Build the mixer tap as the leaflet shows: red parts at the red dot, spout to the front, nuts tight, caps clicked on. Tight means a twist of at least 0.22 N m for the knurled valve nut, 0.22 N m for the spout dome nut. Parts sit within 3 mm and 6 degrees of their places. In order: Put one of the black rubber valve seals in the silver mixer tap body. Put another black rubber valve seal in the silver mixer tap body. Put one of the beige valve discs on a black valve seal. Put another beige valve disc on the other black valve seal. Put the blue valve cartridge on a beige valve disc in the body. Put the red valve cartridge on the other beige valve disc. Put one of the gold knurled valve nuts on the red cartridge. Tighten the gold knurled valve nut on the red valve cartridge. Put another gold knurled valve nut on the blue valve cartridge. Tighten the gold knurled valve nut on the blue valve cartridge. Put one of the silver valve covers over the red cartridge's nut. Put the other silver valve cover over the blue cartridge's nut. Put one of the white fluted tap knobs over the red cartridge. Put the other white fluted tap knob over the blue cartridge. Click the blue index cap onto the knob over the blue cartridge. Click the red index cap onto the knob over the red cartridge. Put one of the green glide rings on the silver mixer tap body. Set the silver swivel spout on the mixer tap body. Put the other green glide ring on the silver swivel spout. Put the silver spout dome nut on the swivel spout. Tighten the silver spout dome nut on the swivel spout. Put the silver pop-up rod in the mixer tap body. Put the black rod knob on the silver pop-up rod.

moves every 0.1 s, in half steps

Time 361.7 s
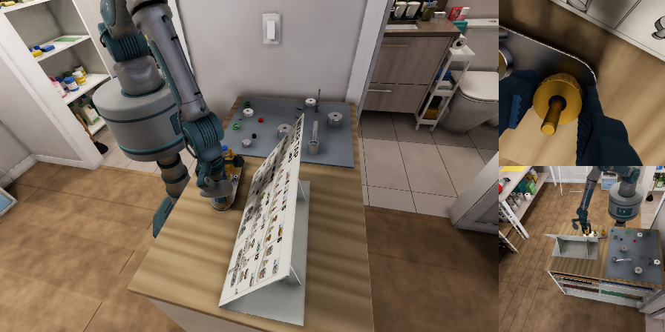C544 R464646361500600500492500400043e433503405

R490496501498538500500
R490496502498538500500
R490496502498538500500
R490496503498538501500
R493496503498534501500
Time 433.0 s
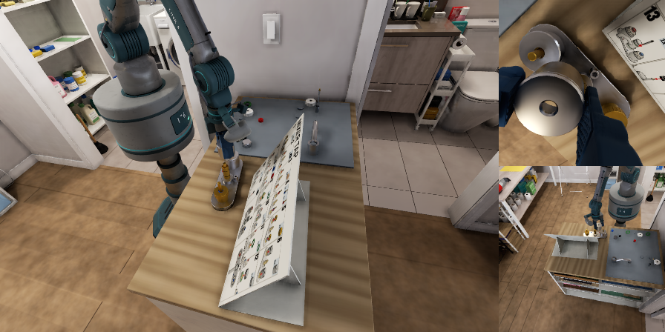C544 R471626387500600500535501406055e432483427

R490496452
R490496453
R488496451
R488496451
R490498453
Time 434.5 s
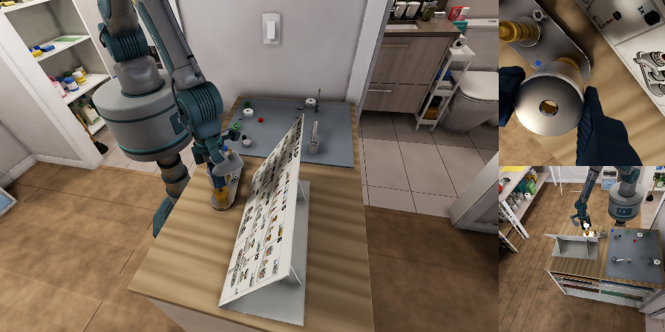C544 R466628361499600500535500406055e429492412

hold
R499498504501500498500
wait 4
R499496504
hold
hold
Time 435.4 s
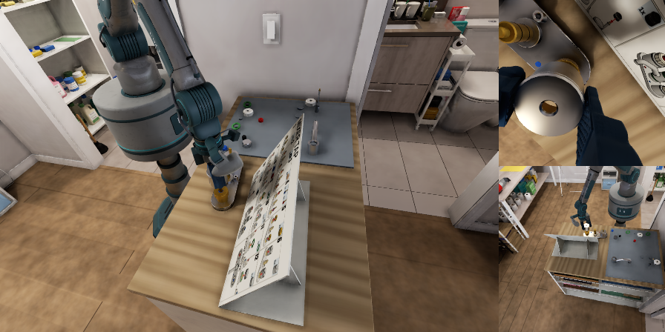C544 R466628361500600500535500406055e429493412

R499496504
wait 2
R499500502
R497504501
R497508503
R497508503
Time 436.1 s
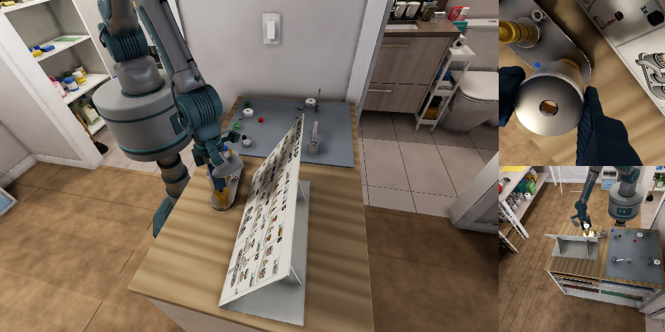C544 R466630361500600501535500406055e429493412

R499508504
R499508502
R499510502
R499508502
R497508501
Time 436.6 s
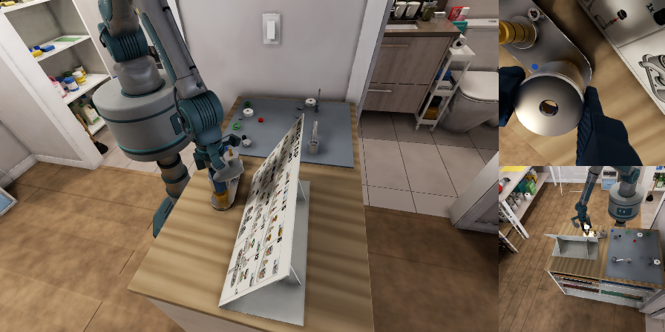C544 R466633361500600500535500406055e430495410

R497508501
R499508504
R499508504
R499510504
R499510502
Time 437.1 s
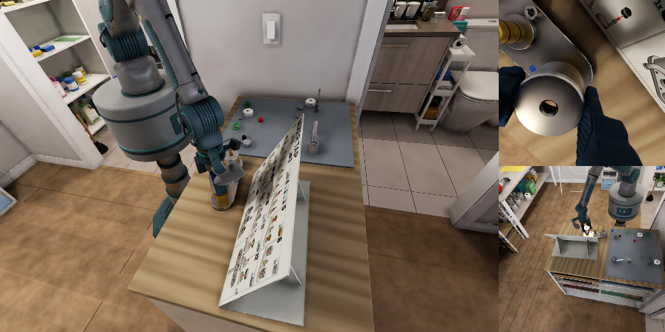C544 R466636361500600501535501406055e431497409

R499508502
R499506502
R497506503
R497506503
R497506501
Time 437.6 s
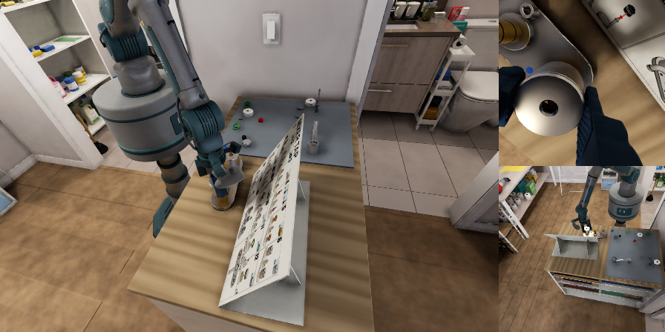C544 R466639361500600501535500406055e431499408

R499502502
R499500502
R499500502
hold
hold
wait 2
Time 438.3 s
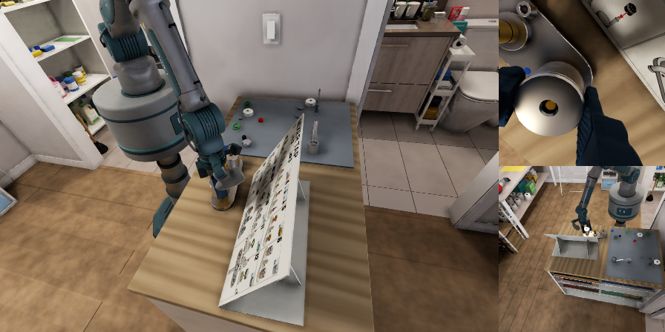C544 R466640361500600500535500406055e432500408

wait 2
R499498502
R499500502
hold
R499500504
hold
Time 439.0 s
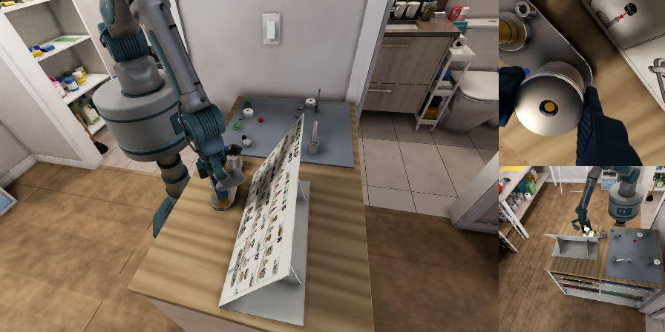C544 R466641361500600501535500406055e432500407

R497500503
R497500501
R499500502
R499500502
R499502504
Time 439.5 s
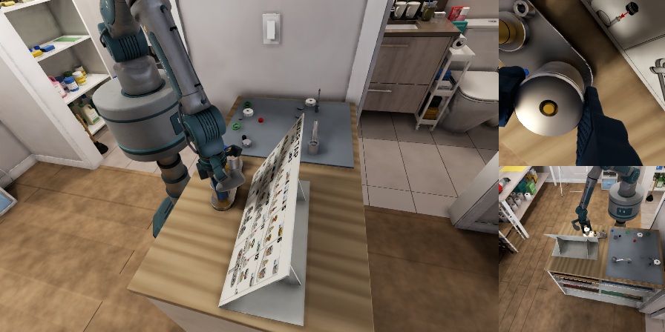C544 R466642361500600500535500406055e432501407

R499504504
R499506504
R499506502
R497506501
R497506501
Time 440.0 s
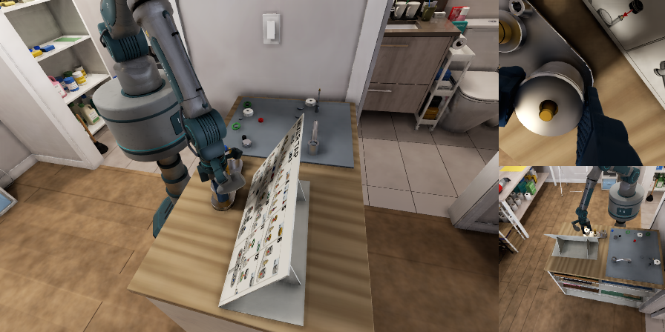C544 R466644361500600501535500406055e433502406

R499506504
R499506504
R499506504
R499506502
R499506502
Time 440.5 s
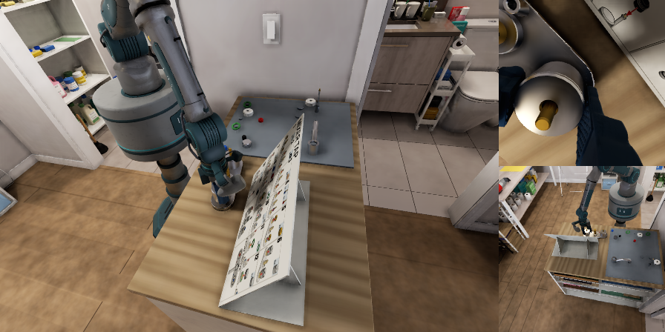C544 R466647361500600501535500406055e434504405

R499504502
R499502502
R499500504
R497500503
R497500501
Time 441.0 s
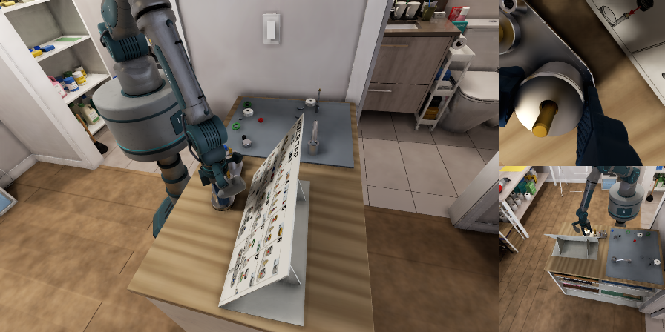C544 R466648361500600500535500406055e434505405

hold
R499498502
R499498502
R499500504
hold
R499500504
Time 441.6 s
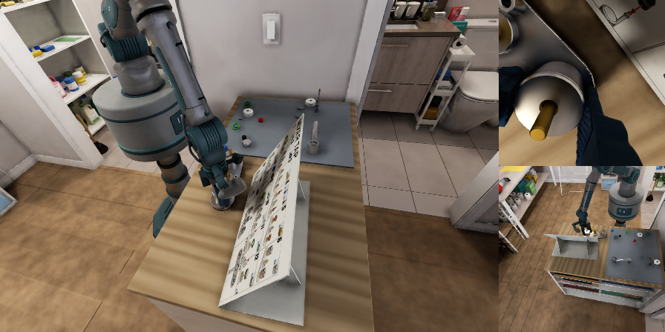C544 R466649361500600500535500406055e434505404

hold
R499496502
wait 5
R499498504500500500515
R499498504500500500506
hold
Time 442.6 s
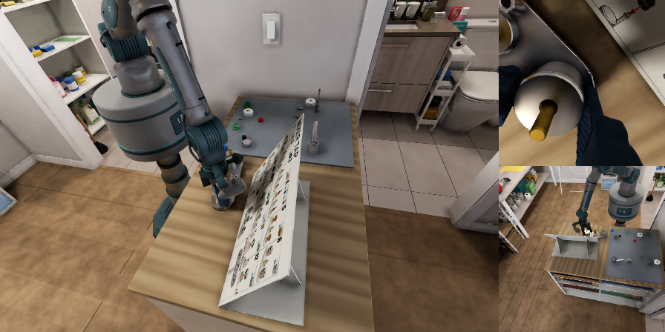C544 R466649361500600500535500406062e434505404

hold
hold
R497496501
R497492501
R500488500497500501500
R500482500
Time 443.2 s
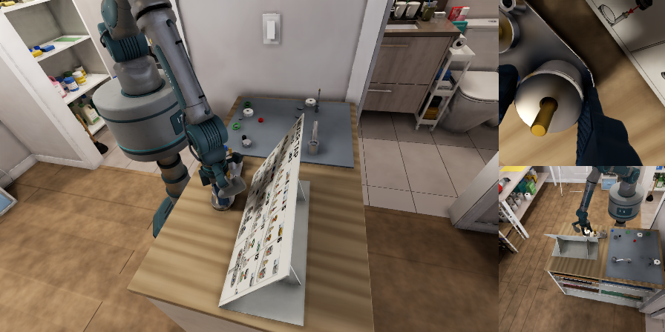C544 R466647361500600500535500406061e434505405

R500478500
R498472499
R497468501
R499462502
R499454502
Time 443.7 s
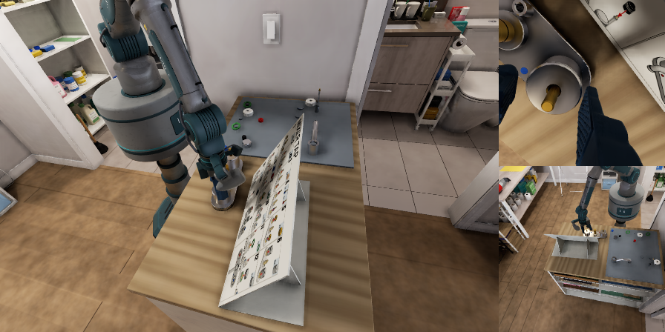C544 R466640360500600500535500406061e432500407

R499448502
R499446508500492500500
R501446520500480500500
R504456538500470500500
R505472555500464500500
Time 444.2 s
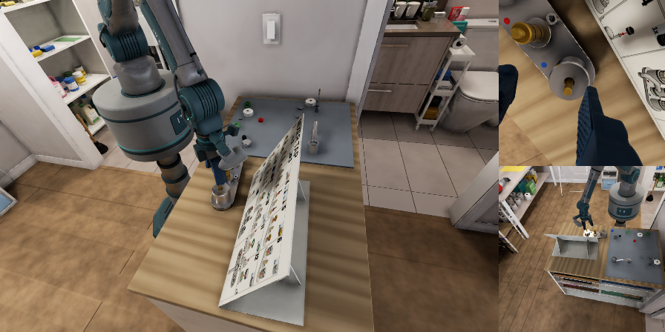C544 R467627365500600499550499413061e429491414

R506488565502462501500
R506494565502462501500
R506496566501464498500
R506496568501464498500
R506498569500464500500
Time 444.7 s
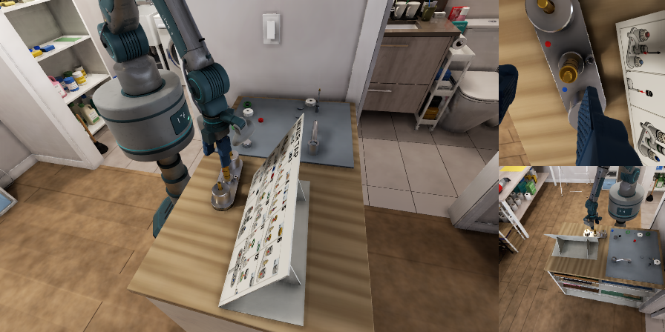C544 R469627381500600499574500433061e431485423

R507498567500464500500
R505498567500462500500
R505498567502462499500
R506498569502464499500
R505498569500464500500
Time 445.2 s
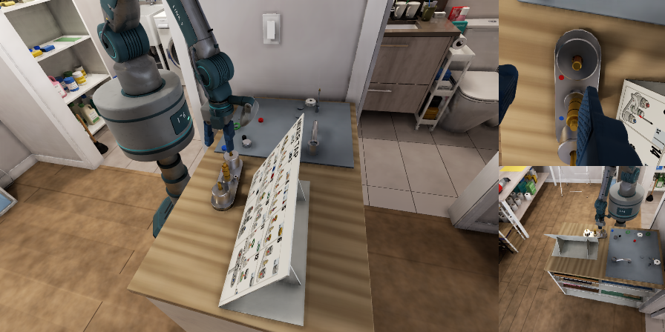C544 R471627400500600499593499464061e433481431

R506498567501464502500
R508496567503462501500
R507498566502462499500
R505498566500464500500
R506498568500464500500
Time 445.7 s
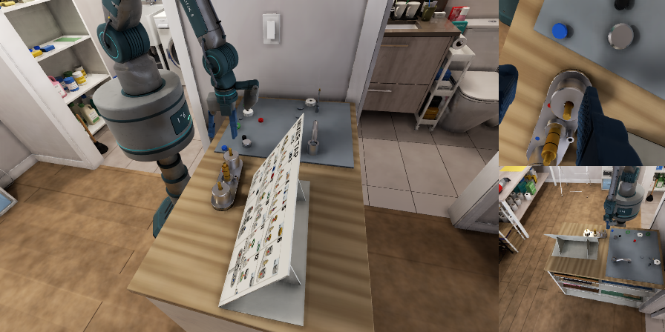C544 R473627417500600499600500498061e435478440

R508498568502464500500
R507500568502464500500
R507500567502464500500
R509502566500462498500
R509502565500462498500
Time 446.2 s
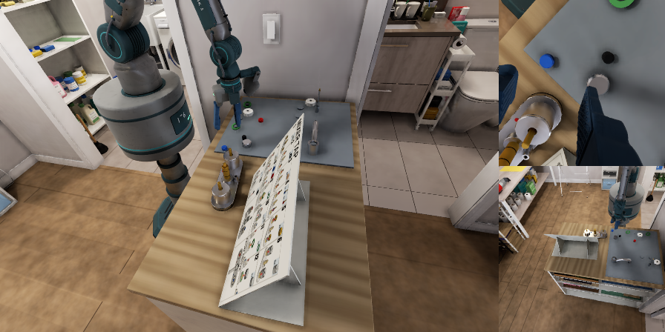C544 R476628434500600499595500532061e438477450

R508504567502464501500
R509504567502464501500
R509504568502462501500
R510502566501462498500
R510502567501464498500
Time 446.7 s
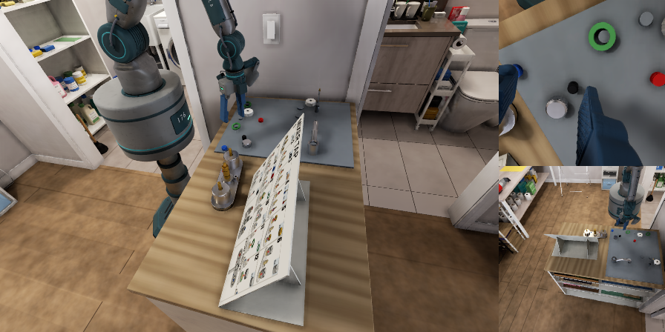C544 R479629452500600499579500562061e442477460

R509502566501464498500
R510504566502464501500
R510504565501464501500
R510504564501462499500
R509504565502462499500
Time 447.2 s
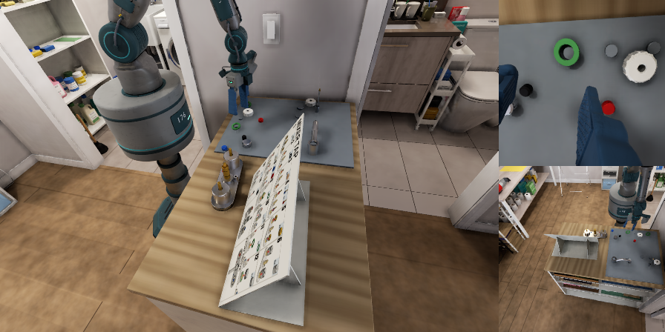C544 R482630467500600499557500582061e445478470

R506504564503464501500
R507502563503464501500
R508502561502464499500
R509504561500468500500
R507506557500478500500
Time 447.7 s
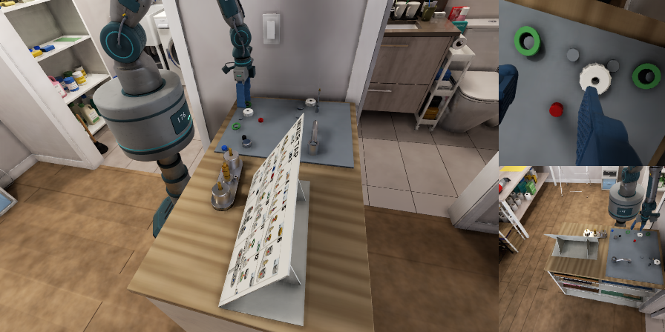C544 R484632486500600499525501597061e447480481

R507506552
R505508544
R505514536
R501522522
R498524511
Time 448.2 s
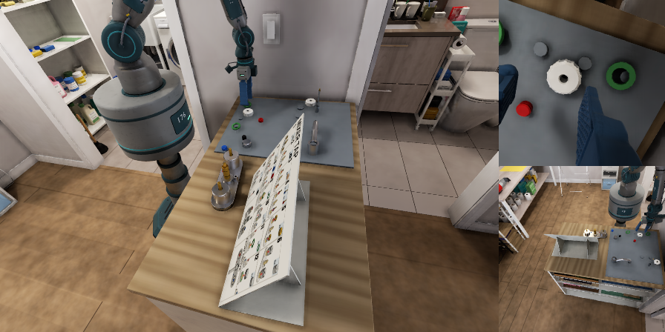C544 R486637495500600499523501597061e450483488

R499520502
R498516499
R498512499
R498506499
R498502499
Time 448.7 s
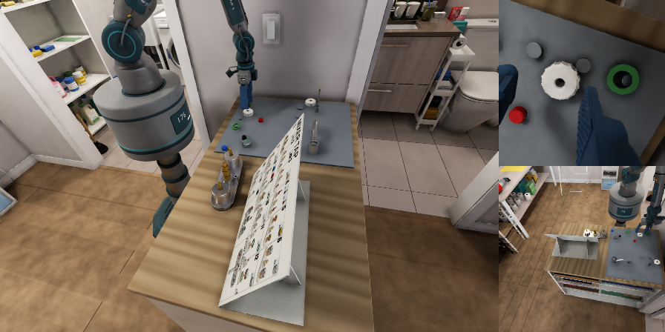C544 R486640495500600500523500597061e453487489

hold
hold
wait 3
R497498495
hold
hold
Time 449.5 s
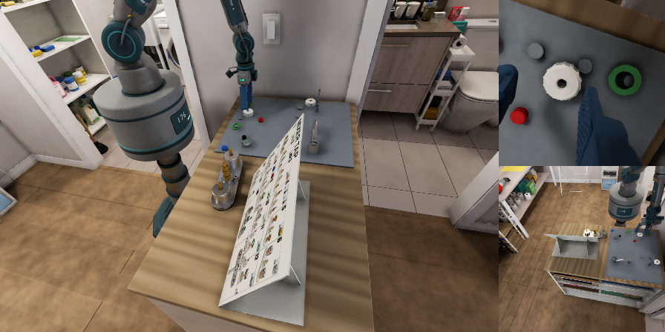C544 R486641495500600500524500597061e454487488

hold
R498498499500500500493
R498500499
R498502499
R500506500
R500508500
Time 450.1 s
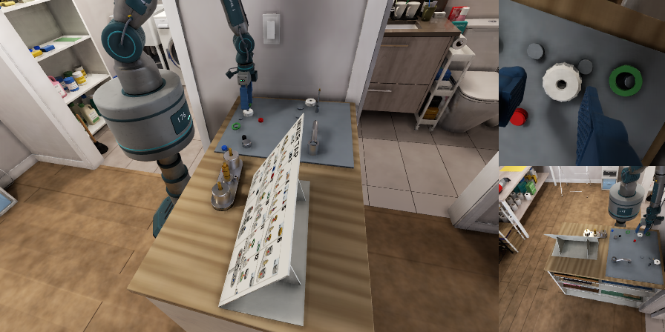C544 R486641495500600500524500597054e454488489

R500510498
R498510499
R498510499
R498508499
R500508498
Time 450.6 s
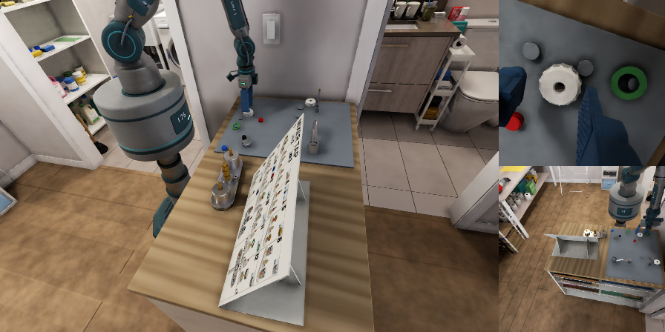C544 R486645495500600500524500597054e457490489

R500510498
R498510500
R498508500
R500508498501500498500
R500510498
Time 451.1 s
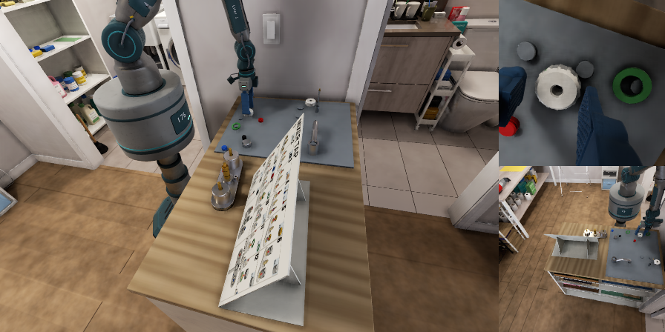C544 R486648495500600500523500597054e459492489

R498510499
R498508499
R500508498
R499508496
R499508496
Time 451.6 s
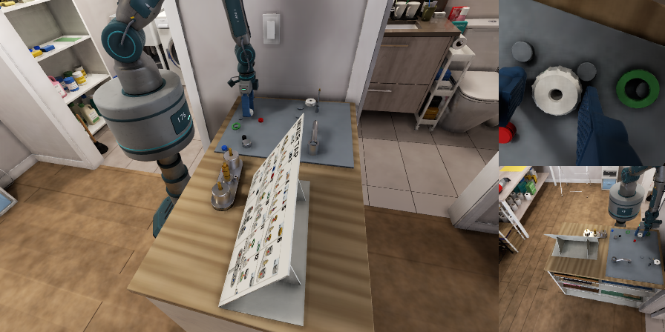C544 R487651495500600500524500597054e461495489

R497506497
hold
R498500499
hold
R498498499
hold
R498498499500500500484
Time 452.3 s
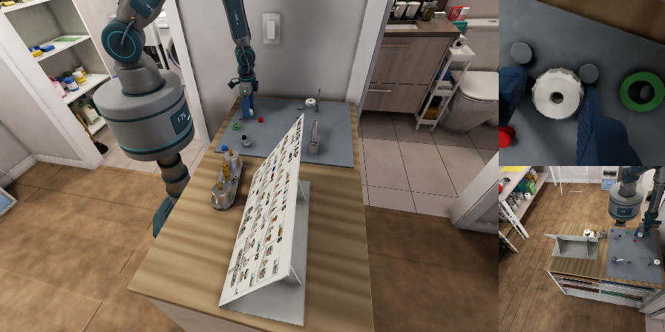C544 R487652494501600500524500597054e462496489

R497498497
hold
hold
hold
R498496499500500500493
